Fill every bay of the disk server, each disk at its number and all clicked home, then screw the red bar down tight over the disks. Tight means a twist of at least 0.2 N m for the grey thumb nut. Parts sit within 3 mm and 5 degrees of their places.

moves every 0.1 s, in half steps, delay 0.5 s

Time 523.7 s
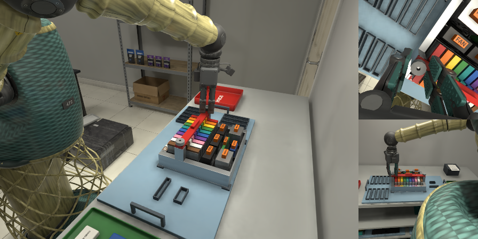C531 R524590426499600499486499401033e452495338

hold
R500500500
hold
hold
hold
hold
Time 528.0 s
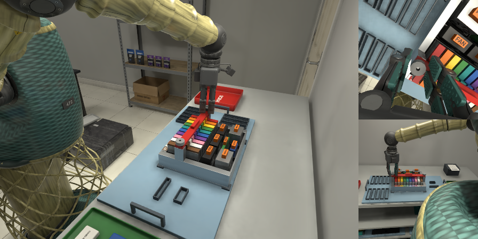C531 R524590425499600500485499401033e452494338

R483422473e466470478
R472430455e455474462
R466448438e450480447
R459464428e448486439
R458474422e444492434
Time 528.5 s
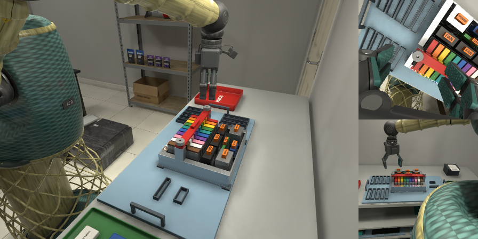C531 R524574425499600500485500401098e448489337

R455478419e440496433
R454478417e440500433
R454476417e436502434
R454476417e437504437
R454476417e433508438
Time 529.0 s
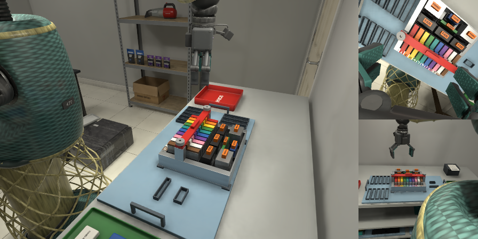C531 R515558410500600500485500401112e435483325

R455476420e434510444
R456476422e435510448
R459476426e438512452
R462478429e443514454
R466482436e449516461
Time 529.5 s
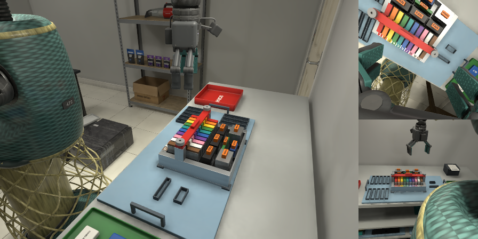C531 R503552387500600500485500401112e417483306

R470484446e455514470
R475488459e466512478
R482492469
R492496485
R499498496
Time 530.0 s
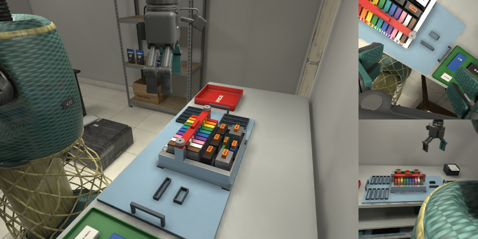C531 R491546366500600500485500401112e399486291

hold
hold
hold
hold
hold
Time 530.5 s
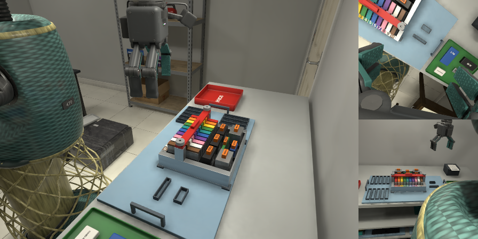C531 R486543357500600500485500401112e390489285

hold
hold
hold
hold
hold
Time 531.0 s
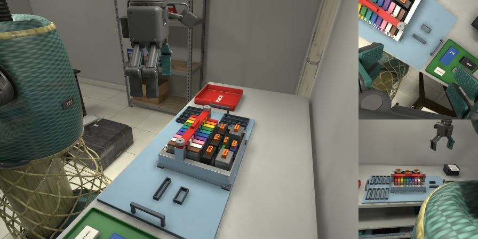C531 R486543357499600500485500401112e391489286

hold
hold
hold
hold
hold
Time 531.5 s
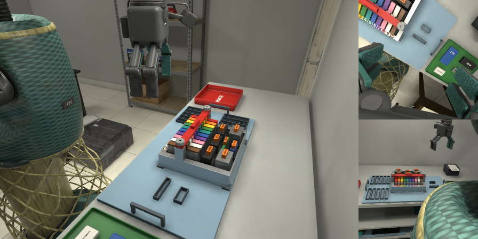C531 R486543357499600500485500401112e391489286

done
